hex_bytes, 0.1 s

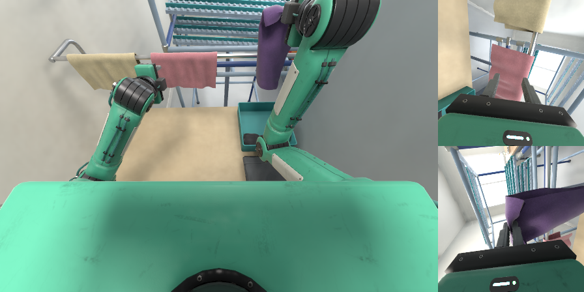R 182 167 481, -2 27 96, 1 96 -27, 8. L -217 356 474, -2 41 91, -1 -91 41, 50. Base. Head 0 62. Camera 830, 0 88 47, 100 0 0

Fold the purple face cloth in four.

7FC8107FD800800800F348008008008008008008B0800800800800800
